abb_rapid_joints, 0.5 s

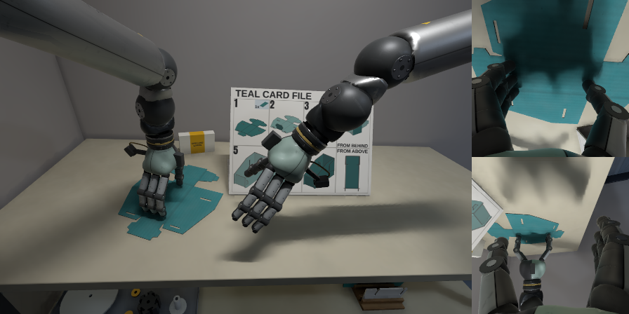R joints 102 39 -115 125 -36 -10 11, 465 -5 118, 20 54 -82, -93 36 0, 126, tips 0 -75 145, 23 74 147, 0 74 147, -23 74 147. L joints 98 19 -123 76 -62 15 -67, 611 161 25, 0 0 -100, 82 -57 0, 99, tips 0 59 145, 23 -58 147, 0 -58 147, -23 -58 147. Torso joints 708. Base. Camera 149 141 409, 81 -28 -52, -30 -95 6
T_ROB_R: MoveAbsJ [102.3,39.3,-115.5,125.4,-35.7,-10.3,10.8], vmax, fine, tool0;
T_ROB_R: g_MoveTo 126.1;
T_ROB_R: Set_thumb [0.0,-75.3,145.1];
T_ROB_R: Set_index [23.0,73.6,146.7];
T_ROB_R: Set_middle [0.0,73.6,146.7];
T_ROB_R: Set_ring [-23.0,73.7,146.7];
T_ROB_L: MoveAbsJ [98.5,19.5,-123.3,76.1,-62.1,14.8,-66.6], vmax, fine, tool0;
T_ROB_L: g_MoveTo 98.9;
T_ROB_L: Set_thumb [0.0,59.1,145.1];
T_ROB_L: Set_index [23.0,-57.6,147.0];
T_ROB_L: Set_middle [0.0,-57.6,147.0];
T_ROB_L: Set_ring [-23.0,-57.6,147.0];
Set_torso [707.7];
Set_base [0.0,0.0,0.0];

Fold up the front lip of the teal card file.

T_ROB_R: Set_ring [-23.0,73.6,146.8];
T_ROB_L: MoveAbsJ [98.0,19.4,-123.4,75.8,-61.7,14.5,-66.7], vmax, fine, tool0;
T_ROB_L: g_MoveTo 99.2;
T_ROB_L: Set_thumb [0.0,59.2,145.0];
T_ROB_L: Set_index [23.0,-57.7,147.0];
T_ROB_L: Set_middle [0.0,-57.7,147.0];
T_ROB_L: Set_ring [-23.0,-57.7,147.0];
Set_base [0.0,-0.2,0.0];
